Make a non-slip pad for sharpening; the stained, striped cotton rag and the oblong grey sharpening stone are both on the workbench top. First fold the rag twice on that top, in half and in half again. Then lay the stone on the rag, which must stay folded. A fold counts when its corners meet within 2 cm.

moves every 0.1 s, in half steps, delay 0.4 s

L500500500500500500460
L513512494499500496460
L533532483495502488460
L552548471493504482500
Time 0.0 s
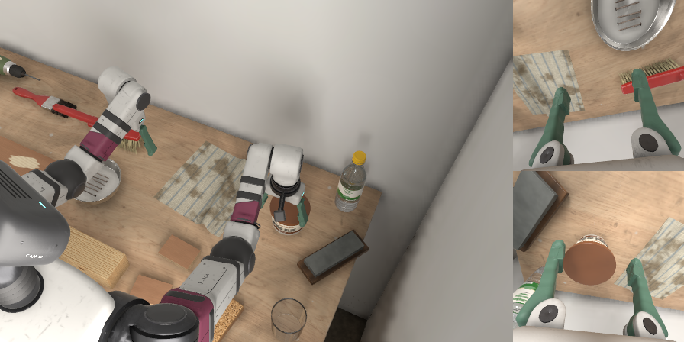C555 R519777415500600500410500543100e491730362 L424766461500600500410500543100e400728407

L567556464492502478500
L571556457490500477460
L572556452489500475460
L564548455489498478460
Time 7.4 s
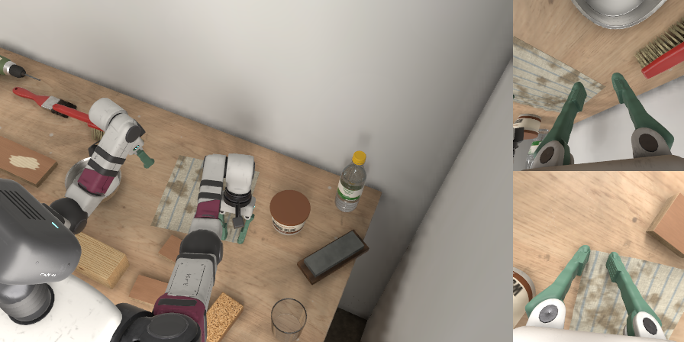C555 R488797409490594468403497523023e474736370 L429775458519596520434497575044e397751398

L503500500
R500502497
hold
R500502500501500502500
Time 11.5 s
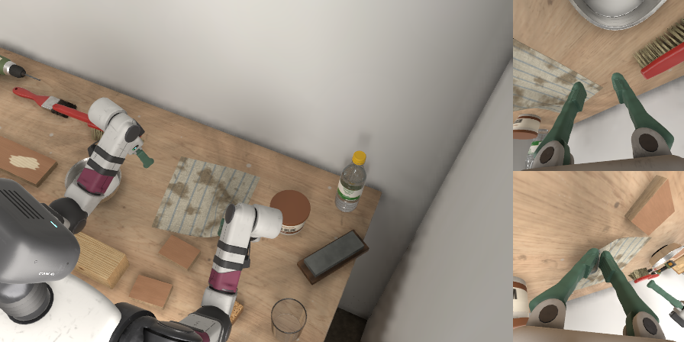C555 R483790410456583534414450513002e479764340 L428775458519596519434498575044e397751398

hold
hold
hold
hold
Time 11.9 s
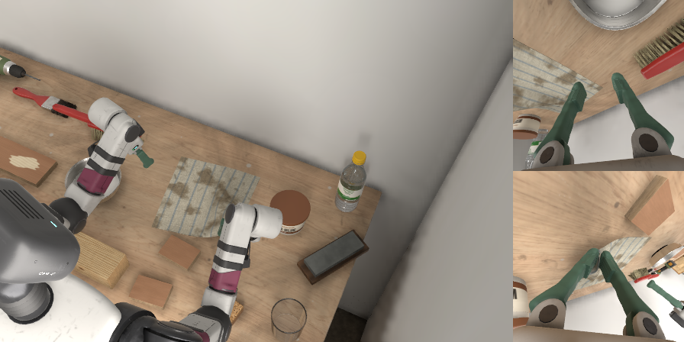C555 R483790410456583534414450513002e479764340 L428775458519596519434498575044e397751398

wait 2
R484484503499498514500
R466468506498494528500
R450460509497492537500
R435460511495492541500
R424470513491490539500
R417482514488488532500
R418500515480488520500
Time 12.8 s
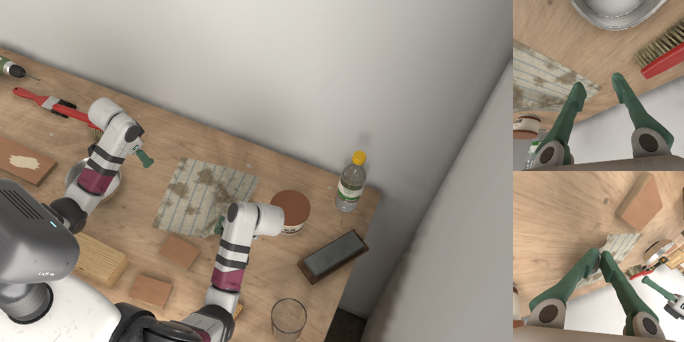C555 R480787410448579532420442512002e481763341 L428775458519596519434498575044e397751398

R422516514472488511500
R437532512469486500500
R453542509470486489500
R470544505476488484500
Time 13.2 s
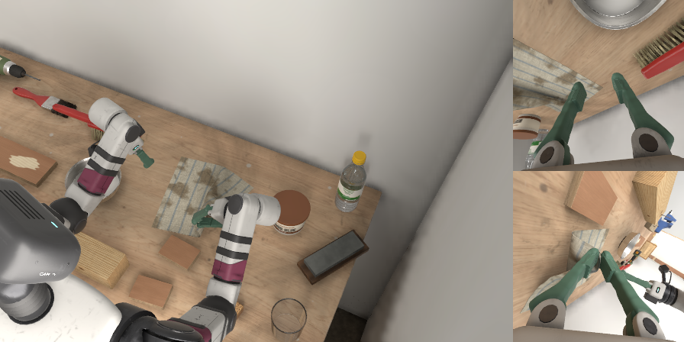C555 R464781413426563523437423511002e480761345 L428775458519596520434497575044e397751398

R483538502483492483520
R494522500
R500506500499500496500
hold
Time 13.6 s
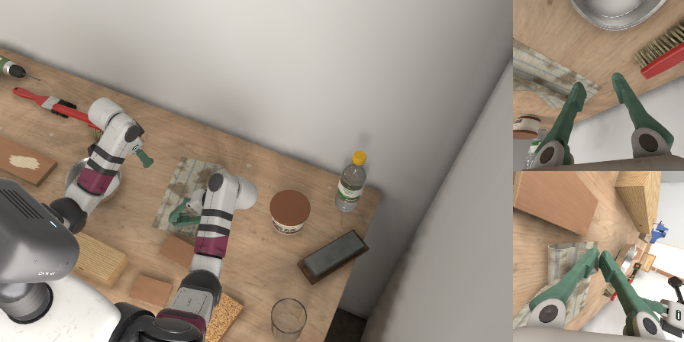C555 R450787416423564500437425522002e473753357 L428775458519596520434497575044e397751398

hold
hold
hold
hold
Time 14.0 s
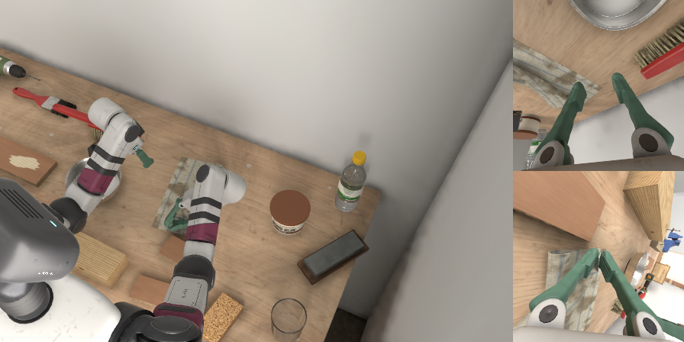C555 R448792416428569492431432525004e471749361 L428775458519596519434498575044e397751398

R494498500500500503500
R467492505495498515500
R441486511491498526500
R444490511493500519500
